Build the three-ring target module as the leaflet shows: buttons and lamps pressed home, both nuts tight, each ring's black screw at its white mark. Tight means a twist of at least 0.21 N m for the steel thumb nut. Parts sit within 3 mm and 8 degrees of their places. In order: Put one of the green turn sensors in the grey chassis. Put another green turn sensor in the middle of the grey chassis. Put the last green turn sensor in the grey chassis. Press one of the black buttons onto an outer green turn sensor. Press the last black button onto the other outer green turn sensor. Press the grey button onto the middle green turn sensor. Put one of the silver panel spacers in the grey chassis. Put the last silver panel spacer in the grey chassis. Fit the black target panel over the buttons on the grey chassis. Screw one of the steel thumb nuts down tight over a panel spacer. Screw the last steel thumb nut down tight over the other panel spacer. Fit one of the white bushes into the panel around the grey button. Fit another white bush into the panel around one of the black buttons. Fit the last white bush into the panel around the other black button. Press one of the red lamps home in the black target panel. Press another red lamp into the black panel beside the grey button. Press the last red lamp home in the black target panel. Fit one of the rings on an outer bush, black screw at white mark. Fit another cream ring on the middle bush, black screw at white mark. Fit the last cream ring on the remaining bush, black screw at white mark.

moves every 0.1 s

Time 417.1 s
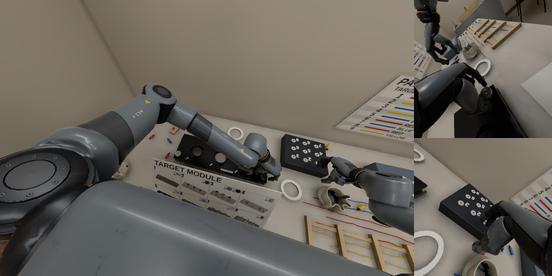C557 R620647296498600503530498595052t517512624i527581624m506581625r487540567e622539207 L562657298498600498405498531023t517480623i526426625m506456575r487460566e460574323 E517557

L500500500t500496500i500504500
hold
Li500504500
Lt500500501i500501500
Lt500490498i499510497m500500498r500500499
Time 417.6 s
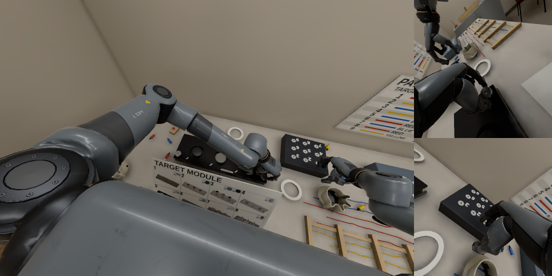C557 R620647296498600503530498595052t517512624i527581624m506581625r487540567e622539207 L562658298498600498405498531018t517477623i526431625m506456575r487460566e461574323 E517557

Lt502478494i498521493m500500497r500500497
Lt503469490i498528489
Lt503478493i499520493m500500497r500500497
L500499500500504499500t503479494i498519494m500500497r500500497
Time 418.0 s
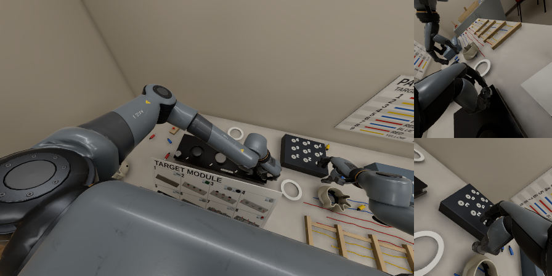C557 R620647296498600503530498595052t517512624i527581624m506581625r487540567e622539207 L562658297498600498405499531013t515474623i525434624m506456572r487460564e461574323 E517557

L501500500500510499500t505482495i499516495m500500497
L501500500500516500500t504485496i499514496m500500497r500500497
L501500500500520501500t504489497i499510497m500500497r500500497e522479501
L501500500500523501500t502492498i499507498m500500497
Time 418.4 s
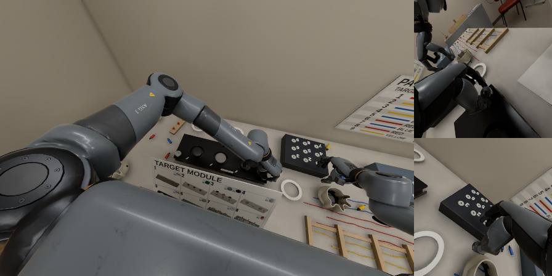C557 R620647296498600503530498595052t517512624i527581624m506581625r487540567e622539207 L563657298498600499414499551013t517475623i525434624m506456568r487459560e467566324 E517557

L501500499500524500500t501494499i499505499m500500497r500499498
L501500499500525500500i499506499m500500497r500499498
L501500499499525500500t500490498i499509498m500499498
L500500499499524501500r500499499
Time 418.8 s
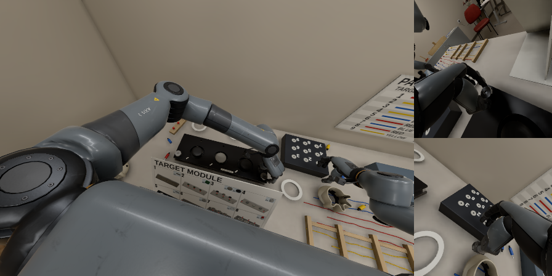C557 R620646296498600503530498595052t517512624i527581624m506581625r487540567e622539207 L563657297498600499434499575015t517475623i525433625m506456564r487459557e472572320 E517557

L501500499500524501500m500499499
L501500499500524500500t501492499i499508498r500499499e521504488
L500500499500524500500
L500500499500524500500t501493499i500507499
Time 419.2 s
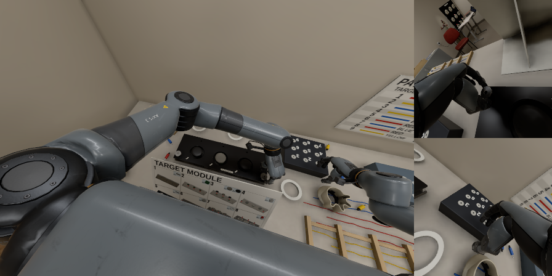C557 R620647296498600503530498595052t517512624i527581624m506581625r487540567e622539207 L563657297498600500470500595015t517475624i525433625m506455563r486457556e480575316 E517557

L500500499500524501500t500494499i499506499r500500501
L500501499500525501500t500496499i500505499m500501502
L500501499500525500500t500497499i500504499m500501503r500501503
L499500499501524500500t500498500i500503499m500501504r500501503
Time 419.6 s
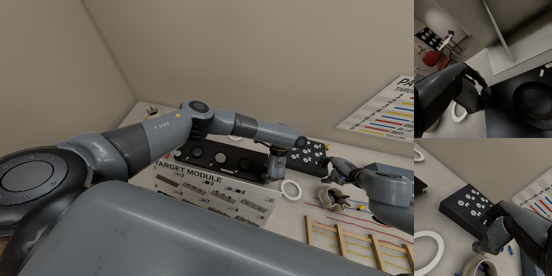C557 R620647296498600503530498595052t517512624i527581624m506581625r487540567e622539207 L564657297498600500506500600015t517475623i525432625m506456565r487458558e490577308 E517557

L499500499501524501500t500498500m500500504r500501504
L499500500501521501500t500497500i500504499
L499500500500516500500t500496499i500505499m500500502
L499500500500510500500
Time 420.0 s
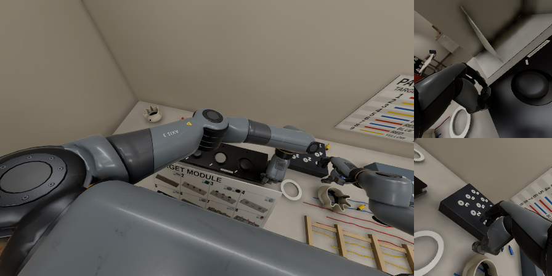C557 R620647296498600503530498595052t517512624i527581624m506581625r487540567e622539207 L563657296498600501536500593015t517475624i525432625m506456569r487459561e497576301 E517557

hold
Lt500496499i500506499m500500499r500500499
Lt500494499i499507498m500500498
Lt500495499r500500498
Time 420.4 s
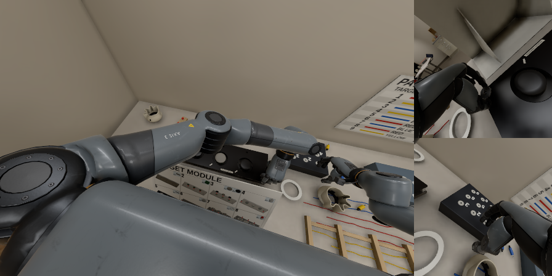C557 R620647296498600503530498595052t517512624i527581624m506581625r487540567e622539207 L563657296498600501539500592015t517475623i525432625m506456568r487459561e499576299 E517557

Lt500498500i500503500m500500499r500500499
Lt500501500i500499500m500500502r500500501
Li500499500m500500502
Lt500502500i500498500
Lt500503500i500498500
Lt500504500i500496500
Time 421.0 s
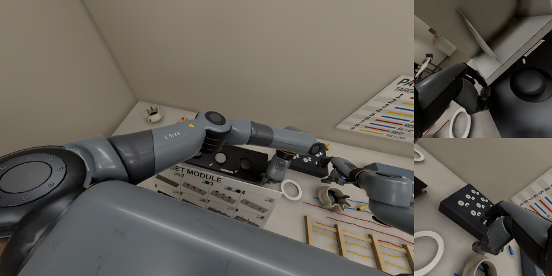C557 R620647296498600503530498595052t517512624i527581624m506581625r487540567e622539207 L563657296498600501539500592018t516477624i526430625m506456569r487459561e499576299 E517557

Lr500500501
Lm500500503r500501503
Lm500500504r500501504
Lm500500504r500501504
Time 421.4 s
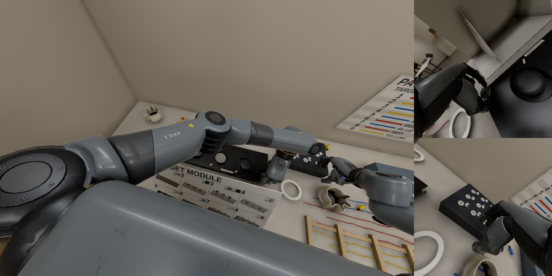C557 R620647296498600503530498595052t517512624i527581624m506581625r487540567e622539207 L563657296498600501539500592022t516480624i526427625m506456572r487460564e499576299 E517557

L499500500500495500500m500500503e497497507
L500500500501488500500
L500500501501480500500
L500500502500474500500
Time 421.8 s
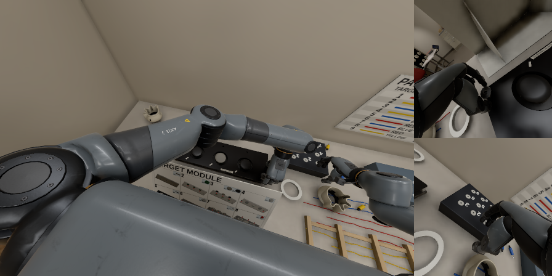C557 R620647296498600503530498595052t517512624i527581624m506581625r487540567e622539207 L563657296497600502522499597023t516480624i526427625m506456575r487460566e494575305 E517557

L500500502499470500500
L500500502499469499500e470498523
L500500502500470499500
L500500501500470500500t500501500
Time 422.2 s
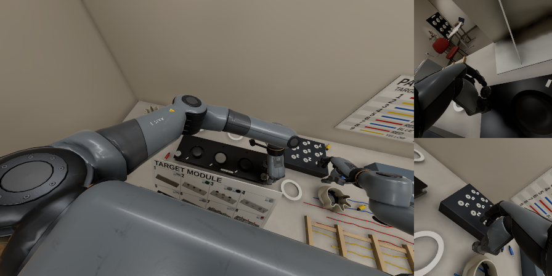C557 R620647296498600503530498595052t517512624i527581624m506581625r487540567e622539207 L563658297497600501477499597023t516480624i526427625m506456575r487460566e482575314 E517557

L500500501500470500500
L499500501500470499500e475490516
L499500501500470499500
L499500502500469499500
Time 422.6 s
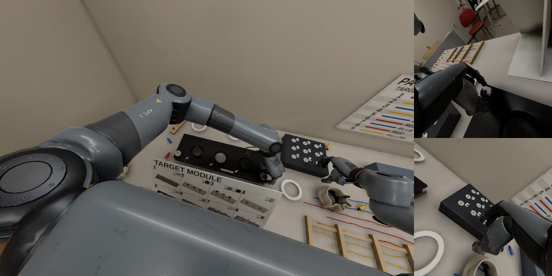C557 R620647296498600503530498595052t517512624i527581624m506581625r487540567e622539207 L563657297497600500440498580023t516481623i526427625m506456575r487460566e472571321 E517557

L499500501500471500500e492476510
L499500501500474500500e495480507
L499499500499477499500e486500504
L499499499499480499500
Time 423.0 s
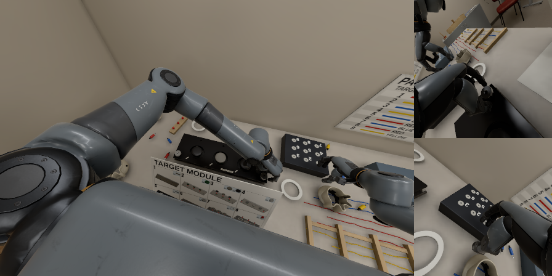C557 R620646296498600503530498595052t517512624i527581624m506581625r487540567e622539207 L562657298498600498411499545023t516481623i526427625m506456575r487460566e467565324 E517557

L498500500500484500500
L499500501500491500500
hold
hold
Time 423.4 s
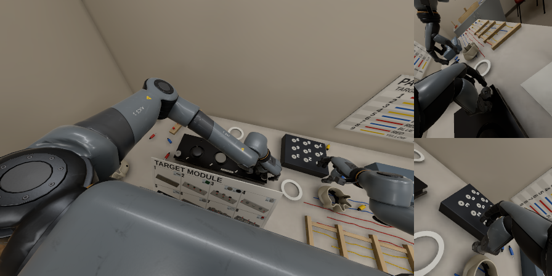C557 R620647296498600503530498595052t517512624i527581624m506581625r487540567e622539207 L562657298498600497405499531023t516481623i526427625m506456575r487460566e463570324 E517557

hold
Lt501496500i500504500
Lt500495500i499505500
Li499505500
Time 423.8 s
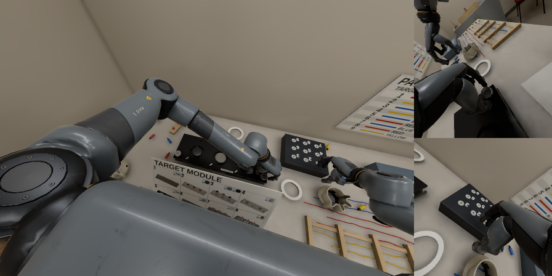C557 R620647296498600503530498595052t517512624i527581624m506581625r487540567e622539207 L562657298498600497405499531019t517478624i526430625m506456575r487460566e462571324 E517557

Lt500499500i500502500
Lt501490498i499510497m500500499r500500499
Lt502482496i499517495m500500497r500500497
L500500499500502499500t502480495i499519494
